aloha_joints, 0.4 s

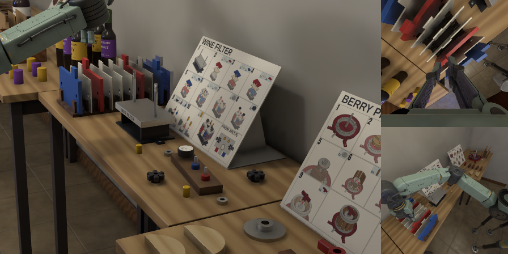R joints 23 111 -82 77 -71 103 120, 763 175 229, 0 0 -100, -89 -45 0, 15. Torso joints 591. Base. Camera -494 -1415 655, 70 63 -34, 68 -74 3
[0.408, 1.943, -1.423, 1.338, -1.234, 1.789, 2.098, 0.13, 0.591, 0.000, 0.000, 0.000]

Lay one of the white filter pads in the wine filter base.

[0.405, 1.943, -1.425, 1.333, -1.233, 1.793, 2.095, 0.13, 0.591, 0.010, 0.078, -0.111]
